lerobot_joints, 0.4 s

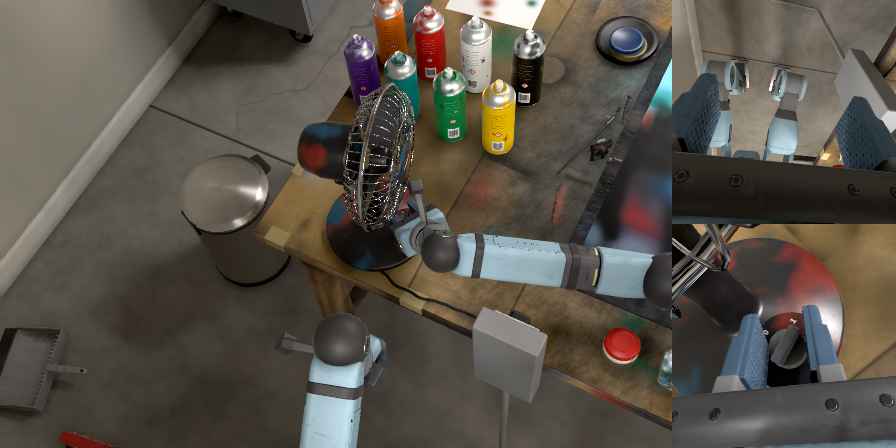R joints 29 34 -29 88 -7 -66 62, 734 -452 64, 72 -46 -52, -53 -85 0, 30. L joints 74 2 -61 83 69 -115 72, 587 -59 292, 0 0 -100, 0 -100 0, 94. Torso joints 255. Camera 244 227 1525, 36 -36 -86, -86 -49 -15
{"right_j1.pos": 29.0, "right_j2.pos": 34.2, "right_j3.pos": -29.0, "right_j4.pos": 87.7, "right_j5.pos": -7.5, "right_j6.pos": -66.2, "right_j7.pos": 61.7, "right_grip.pos": 32, "left_j1.pos": 74.2, "left_j2.pos": 2.1, "left_j3.pos": -60.8, "left_j4.pos": 83.1, "left_j5.pos": 68.9, "left_j6.pos": -115.2, "left_j7.pos": 72.1, "left_grip.pos": 100, "t1.pos": 254.9}

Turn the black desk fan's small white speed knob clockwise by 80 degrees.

{"right_j1.pos": 29.0, "right_j2.pos": 34.1, "right_j3.pos": -29.0, "right_j4.pos": 87.6, "right_j5.pos": -7.5, "right_j6.pos": -66.2, "right_j7.pos": 61.6, "right_grip.pos": 49, "left_j1.pos": 74.2, "left_j2.pos": 2.1, "left_j3.pos": -60.8, "left_j4.pos": 83.1, "left_j5.pos": 68.9, "left_j6.pos": -115.2, "left_j7.pos": 72.1, "left_grip.pos": 100, "t1.pos": 255.1}
